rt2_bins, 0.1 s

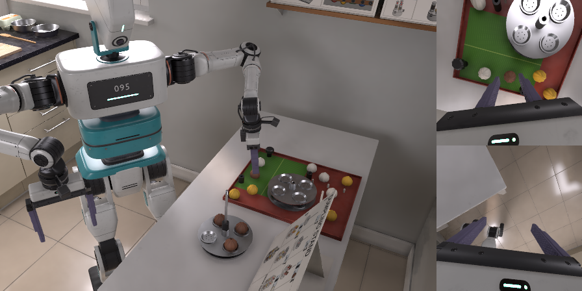R 409 -251 938, 0 0 -100, 1 -100 0, 128. L 268 444 840, 6 12 -99, 87 -49 0, 54. Base. Camera 1292 -235 1758, -74 37 -56, 44 90 2

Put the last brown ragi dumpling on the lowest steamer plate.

0 128 128 128 128 128 128 0 128 128 123 128 128 128 148 128 128 128
